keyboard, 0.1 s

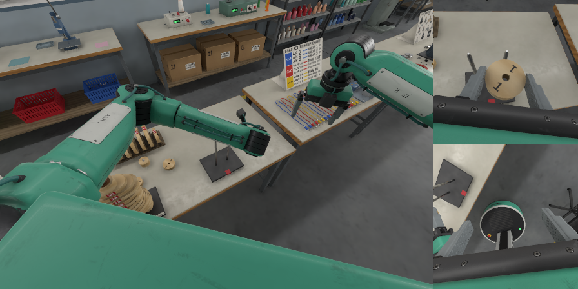R 325 402 420, -1 100 0, 95 1 -30, 110. L 82 543 471, -19 64 74, 97 1 24, 61. Base. Camera 1636, 0 80 60, 100 0 0

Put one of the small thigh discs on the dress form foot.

L> d1 x10
